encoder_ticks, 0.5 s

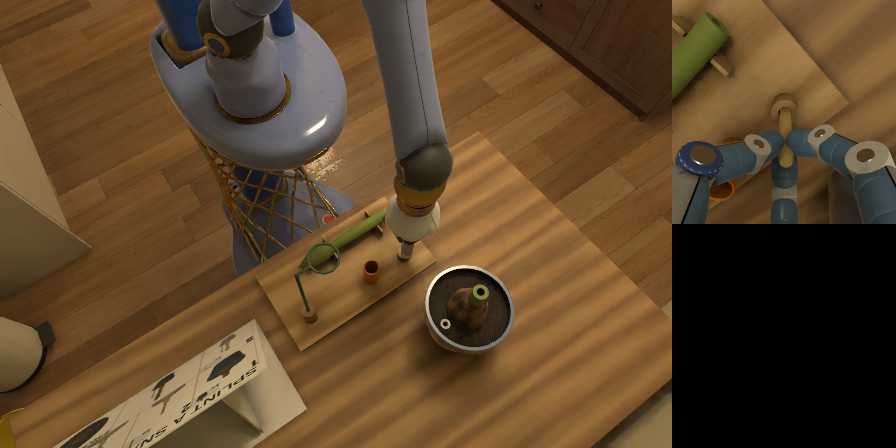R joints -33 37 -30 112 29 39 -30, 484 66 90, 0 0 -100, 97 26 0, 3, tips 0 -9 146, 9 5 146, -8 5 146. Torso joints 583. Base. Camera 700 -198 843, -38 21 -90, 58 82 -5
1670,2465,1704,3325,2376,2487,1705,3,0,-9,146,9,5,146,-8,5,146,583,0,0,2048

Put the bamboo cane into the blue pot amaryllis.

1629,2383,1652,3306,2308,2578,1770,27,0,16,130,-21,-12,120,22,-13,120,583,0,0,2048
